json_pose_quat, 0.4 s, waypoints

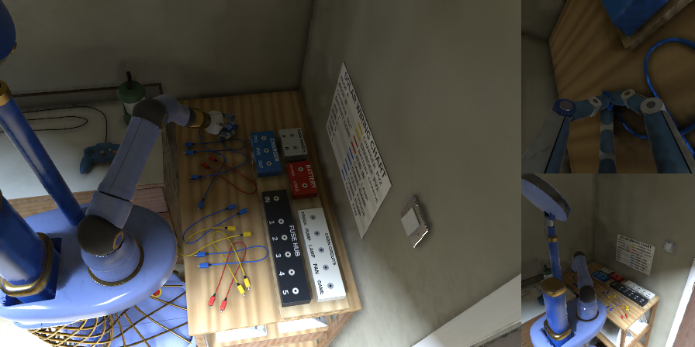R 461 563 800, 68 31 -66, -61 -26 -75, 6, tips 0 -7 143, 12 5 145, -11 4 145. Base. Camera 350 -536 2098, 12 55 -83, 99 -15 4
{"arm": {"position": [0.461, 0.563, 0.800], "rotation": [0.347, -0.763, 0.498, -0.221], "gripper": 0.006, "thumb": [0.000, -0.007, 0.143], "index": [0.012, 0.005, 0.145], "middle": [-0.011, 0.004, 0.145]}, "base": [0.000, 0.000, 0.000]}

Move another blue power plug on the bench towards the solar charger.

{"arm": {"rotation": [0.347, -0.762, 0.499, -0.221], "gripper": 0.001, "index": [0.011, 0.005, 0.145], "middle": [-0.010, 0.004, 0.145]}}
